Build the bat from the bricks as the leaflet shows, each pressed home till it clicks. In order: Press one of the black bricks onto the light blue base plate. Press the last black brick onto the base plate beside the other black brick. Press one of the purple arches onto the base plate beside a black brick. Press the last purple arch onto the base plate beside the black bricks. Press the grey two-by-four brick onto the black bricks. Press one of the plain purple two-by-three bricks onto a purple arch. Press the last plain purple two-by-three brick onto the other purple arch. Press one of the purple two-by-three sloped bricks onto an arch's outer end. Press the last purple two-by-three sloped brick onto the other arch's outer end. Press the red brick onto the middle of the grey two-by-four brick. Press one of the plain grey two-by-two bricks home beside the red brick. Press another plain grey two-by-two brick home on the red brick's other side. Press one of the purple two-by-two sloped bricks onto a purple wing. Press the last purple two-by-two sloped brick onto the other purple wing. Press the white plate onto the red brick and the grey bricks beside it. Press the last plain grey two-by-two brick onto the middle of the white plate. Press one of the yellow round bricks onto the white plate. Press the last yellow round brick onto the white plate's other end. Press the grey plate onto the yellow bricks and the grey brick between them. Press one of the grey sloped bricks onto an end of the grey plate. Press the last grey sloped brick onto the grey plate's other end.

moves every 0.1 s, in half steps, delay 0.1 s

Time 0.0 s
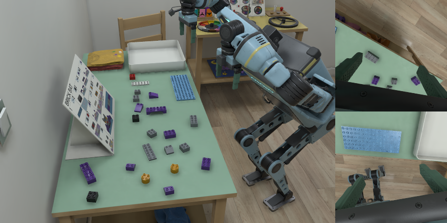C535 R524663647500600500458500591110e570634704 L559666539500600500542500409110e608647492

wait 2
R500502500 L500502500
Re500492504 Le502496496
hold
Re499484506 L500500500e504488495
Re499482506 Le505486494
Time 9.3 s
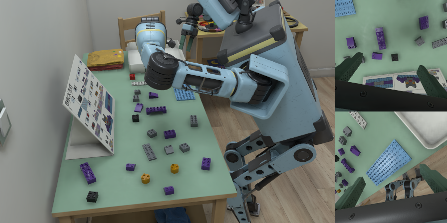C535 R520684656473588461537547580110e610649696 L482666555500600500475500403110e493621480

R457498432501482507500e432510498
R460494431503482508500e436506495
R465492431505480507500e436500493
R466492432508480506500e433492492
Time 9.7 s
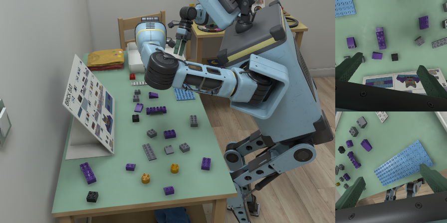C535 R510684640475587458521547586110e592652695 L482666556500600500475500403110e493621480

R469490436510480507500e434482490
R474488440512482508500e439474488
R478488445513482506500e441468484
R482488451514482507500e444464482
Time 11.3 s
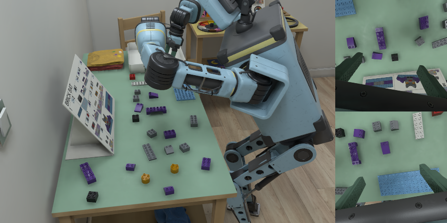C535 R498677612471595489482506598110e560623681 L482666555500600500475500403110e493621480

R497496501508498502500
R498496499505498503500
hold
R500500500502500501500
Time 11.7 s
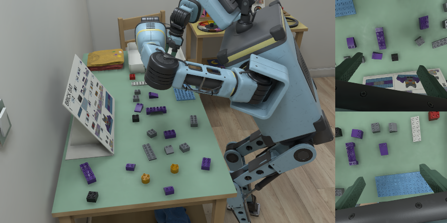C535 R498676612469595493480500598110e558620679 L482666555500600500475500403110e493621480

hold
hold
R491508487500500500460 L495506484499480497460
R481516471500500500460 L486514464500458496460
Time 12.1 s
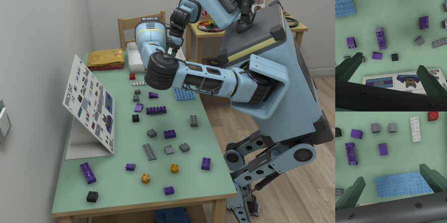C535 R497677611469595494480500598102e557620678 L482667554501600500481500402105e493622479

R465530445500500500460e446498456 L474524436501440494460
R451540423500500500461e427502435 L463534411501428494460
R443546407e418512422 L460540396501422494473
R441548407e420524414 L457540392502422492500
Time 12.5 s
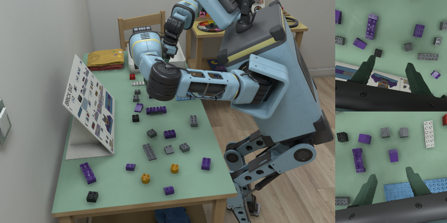C535 R489683599470595494480500598051e547620670 L476672540504600502524500403054e495625468

R441550407e428526411 L455538391504422493500
R442552405e435530406 L455538391505422494500
R442552405e443534403 L454538393504424495500
R442556405e449542399 L453542392504422495500
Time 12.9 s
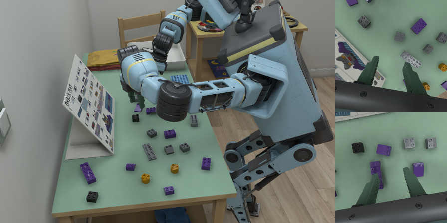C535 R477694578470595494480500598048e531625650 L466681516507599508574500433049e502630449

R441552407e460544396 L452538394506422496500e526512461
R444550410e469546396 L453540392508422497500e545522444
R452544421e478544404 L453538392508422502500
R461538434e488540420 L452538389506422501500
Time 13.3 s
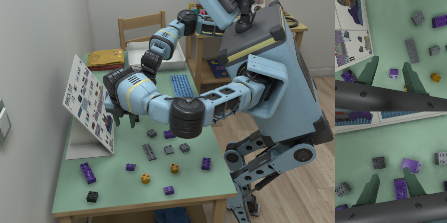C535 R464706558470595494480500598048e522635627 L456689493502599516599500487049e511635435

R476530459e493528445 L450538393506422501500
R486520482 L450538393507424504500
R494510495 L453540392506424505500
L452540389506422505500
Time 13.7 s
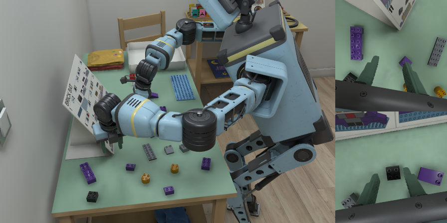C535 R460711550470595494480500598048e520641615 L445698469491598520590500543049e519640427

L452540389505422504500
L454536395504422506500
L456534407503422508500
L464530424503426508500e497502501
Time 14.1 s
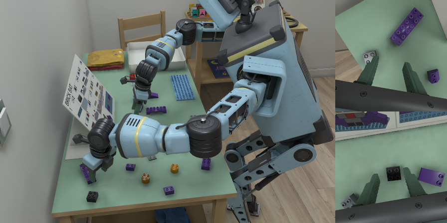C535 R460712550469595494480500598048e520642615 L435706446477596514550500587049e523644424

L477524451501442507500
L487516476500462504500
L495512491499480502500
hold
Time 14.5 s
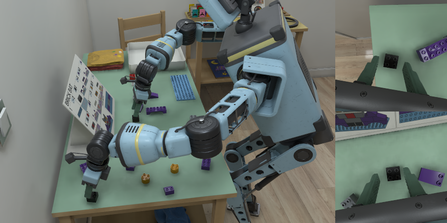C535 R460712550469595494480500598048e520642615 L430711436470595505514500599049e523644424

hold
hold
R501518503500508500500 L501516503500500500500
R502534505500514500500 L502534505500498500500
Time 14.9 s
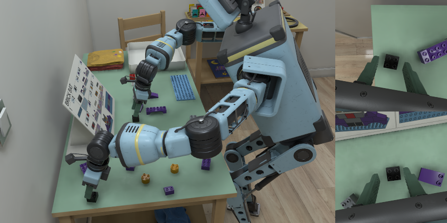C535 R460712550469595494481500598048e520642615 L430712436469595504513500599049e522644424

R503538504500512500500 L500538504
R501528503500508500500 L500530504
R502522501 L501520503
R500514500 L500514500
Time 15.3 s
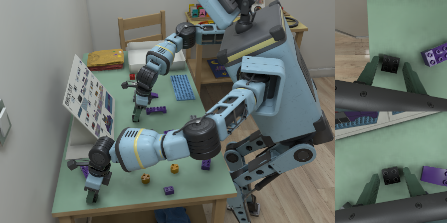C535 R460719551469595497489500599048e520645614 L431719437469595504512500599049e521646425

hold
hold
hold
R500500500500500500460 L502500501500500500460
R500500500500500500460 L500500500500500500460
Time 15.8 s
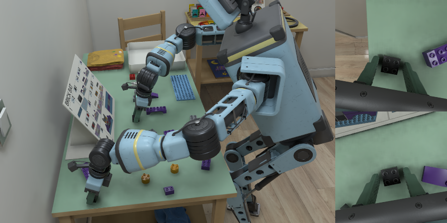C535 R460720551469595497489500599048e520647613 L430720437469595504512500599049e521647425

R500500500500500500460 L500500500500500500460
R500500500500500500469 L500500500500500500469
hold
hold
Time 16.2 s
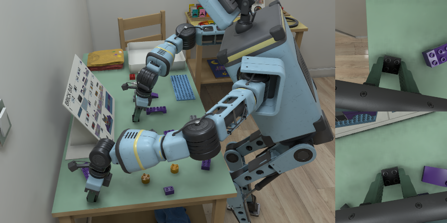C535 R460720551469595497489500599031e520647613 L431720437469595504512500599030e521647425

R500490500 L500494500
R500472500500496500500 L500482500
R511454514500484500500e501468534 L503462508500512500500
R533446543500464500500e506454579 L509442522500532500500
R552456575500450500500e520458623 L521442548500556500500
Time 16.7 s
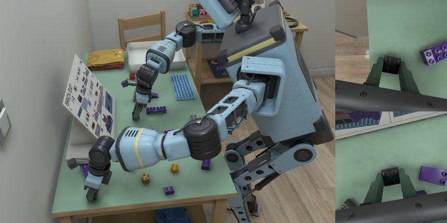C535 R461715552469595495483500599031e520643616 L431716438469595505515500599030e522646424

R569480596498444499500e531476637 L536454576500576500500
R576496604499444497500e545490640 L544466593500586500500
R580502606501444498500e556498632 L546476596501588498500
R580502606501442498500e566498624 L545478591501590498500
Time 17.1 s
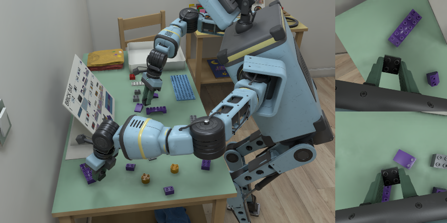C535 R476709574474595482443500582031e530636651 L439705455477595521568501573030e525643422

R581504607501442498500e574502612 L540484577501590498500
R582502605501444498500e584502606 L531486560501578498500
R584504606501444498500e594508599 L522494537501556498500
R582504605501444498500e597510588 L511498519500532500500
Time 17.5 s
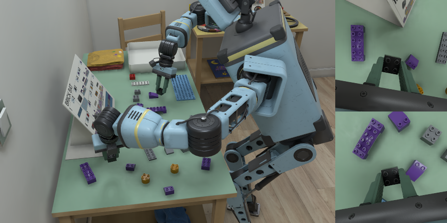C535 R491709594482595474417499556031e542636669 L446702469492595530597500526030e522642424

R579502603501444498500e599510575 L504498506500512500500
R574504599501444498500e592510558
R567504591501442498500e585508549 L500498500500500500500
R552512570501450498500e559512529 L500500500
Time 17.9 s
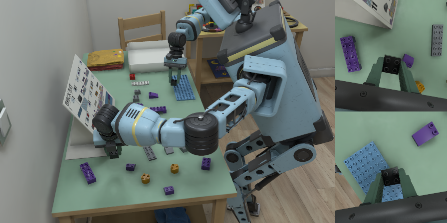C535 R508709616494595469401499517031e564639686 L448701471496595531599500511030e521642426

R535528546501466498500e538514518
R518532527500480500500
R508530511
R503518504
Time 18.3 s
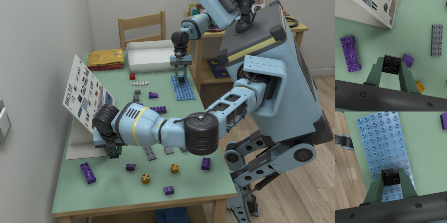C535 R516715627503595469401499489031e573642691 L448701471496595530599500511030e521643425

hold
hold
hold
R500502500500498500500
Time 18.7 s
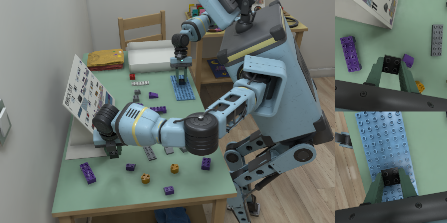C535 R517716627503595469401499489031e573642691 L448701471496595530599500511030e521643425

R499504502
R500506500
R500506500
R500506500
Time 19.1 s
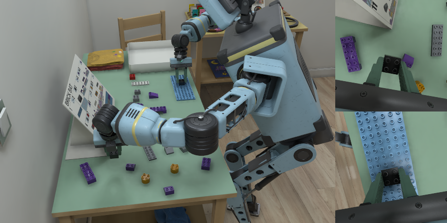C535 R517717627503595469401500488031e572643691 L448701471496595530599500511030e521643425

R500504500
hold
R500502500
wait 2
R502508501
R502514501
R502518501
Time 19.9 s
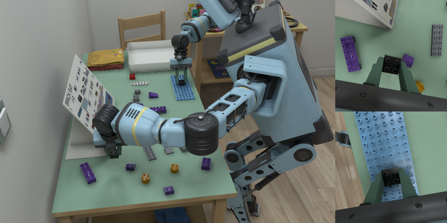C535 R517718627503595469401499488031e572643691 L448701471496595530599500511030e521643425

R502520501
R502520501
hold
R502512501
R502504501
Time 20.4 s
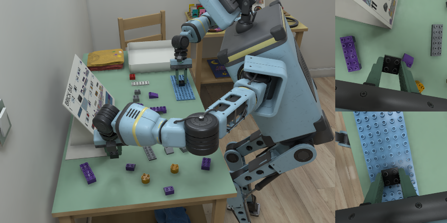C535 R517719627503595469401499488031e572644691 L448701471496595531599500511030e521643425

R502502501
hold
hold
hold
R500502500501500498518
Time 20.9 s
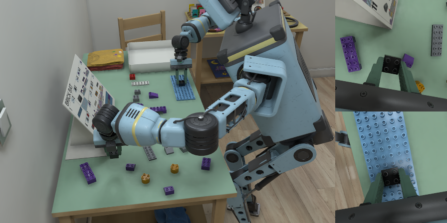C535 R517719628503595469401499488031e572644691 L448701471496595530599500511030e521643425

hold
R500500500
hold
R500486500 L503500508
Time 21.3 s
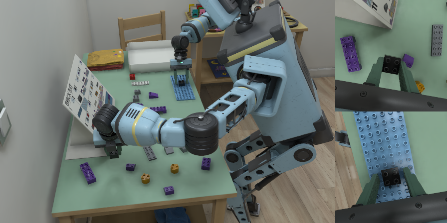C535 R517719628504595469401500488049e572644690 L448701471496595530599500511030e521643425

R500462500 L511502523
R486452506504500502500 L525504550
R464458518510500503500e478472489 L537504578
R433470536517500502500e455468478 L546504601
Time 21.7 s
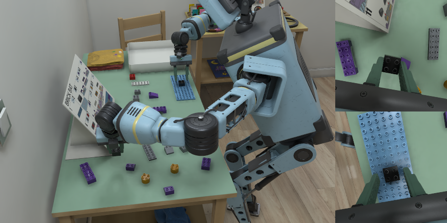C535 R515711629503596471401499488049e571640690 L451702479496595530599500512030e520643426

R400476554523500502500 L550504611
R386480560528500502500 L553504615
R390482557528500502500 L554504613e468494529
R411482545525500503500 L555502614e462490537
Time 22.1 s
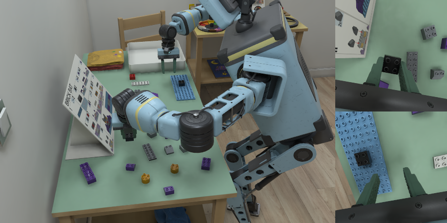C535 R497707638502599485401500488049e561636684 L461703500496595530599500512030e517642429

R440488531519500503500 L555502614e454492549
R466494519513500502500e477490480 L556504617e452496557
R487498509 L555504616e448496566
Re498492499 L554504613e451494574
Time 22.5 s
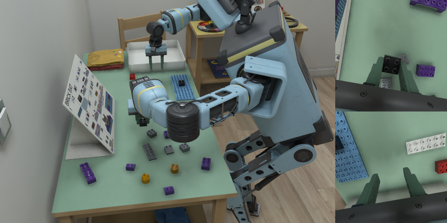C535 R483704645501600499401501488049e551634677 L473703525496595530599500511030e507641439

L557508610e450500584
L551498614e453494591
L555510611e457502601
L553502615e463498611
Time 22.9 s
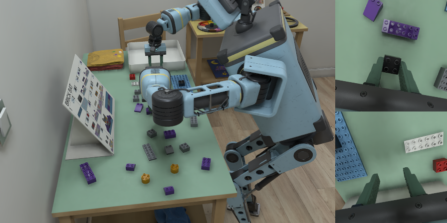C535 R483704646501600500401501488049e551634677 L485705549497595530599500511030e496640457

L553504615e471500615
L551504614e480502619
L554502613e488502615
L554506613e498506617
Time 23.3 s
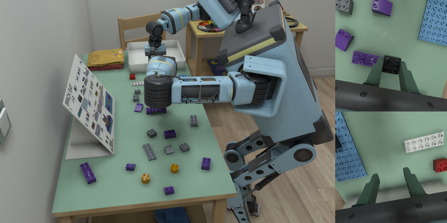C535 R482704646500600500401500488049e551634677 L497705578497595530599500511030e489640489

L555506614e507508617
L554506613e518508622
L552504608
L549506600
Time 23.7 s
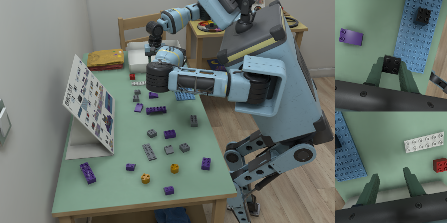C535 R482704646500600500401500488049e551634677 L509707602497595530599500511030e492642515

L543512586
L530524561
L516538535
L505538513
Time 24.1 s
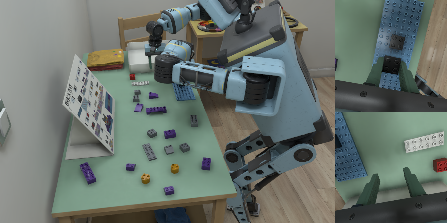C535 R482704646500600500401500488049e551634677 L517710618497595530599500511030e498645528

L499528502
L498516499
hold
hold
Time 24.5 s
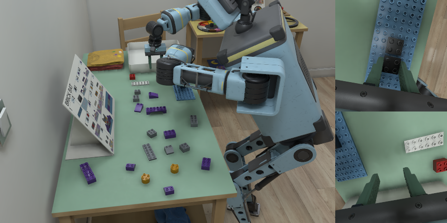C535 R482704646500600500401500488049e551634677 L518716620496595530599500511030e499648530

hold
L501504503
L500506504
L500506504
L498506504
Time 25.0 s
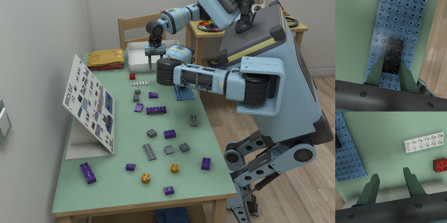C535 R482704646500600500401500488049e551634677 L518717620496595530599500511030e499649530

L499506502
hold
L500502500
hold
L500502500
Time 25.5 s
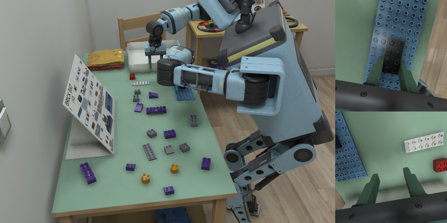C535 R482704646500600500401500488049e551634677 L517718621496595531599500511030e499650531

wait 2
L500508500
L500514500
L502518501
L502524501
L502522501
hold
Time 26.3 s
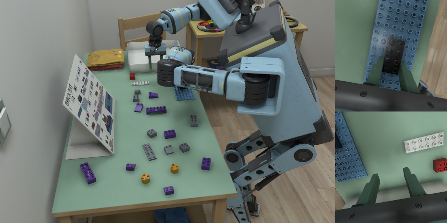C535 R483704645500600500401500488049e551634677 L517719621496595531599500512030e499650531

L502514501
L502504501
hold
L502502501
hold
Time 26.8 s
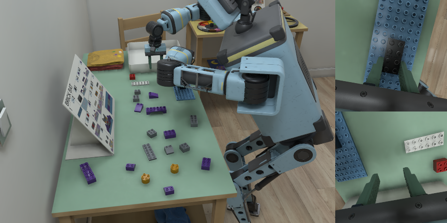C535 R482704646500600500401500488049e551634677 L517719621496595531599500512030e499650531

hold
L500502500500500500518
hold
L500502500
hold
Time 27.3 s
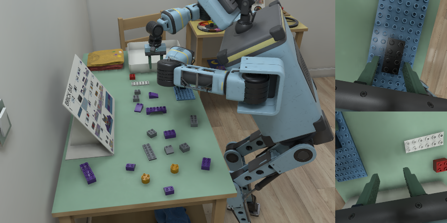C535 R482704646500600500401500488049e551634677 L518719621496595531599500512048e499650531

L500486500
L500462500
L495452488498498499500e493466488
L482464469e485470472
